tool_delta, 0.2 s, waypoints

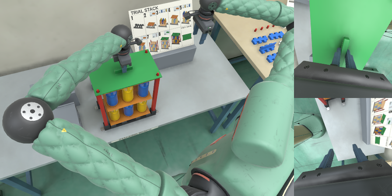R 292 796 863, 0 100 0, -35 0 94, 60. L -76 864 704, 0 100 0, 36 0 -93, 16. Base. Camera 1997, 4 85 53, 100 -4 0

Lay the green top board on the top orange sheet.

R500500500 L500499503500500500485 B500500500
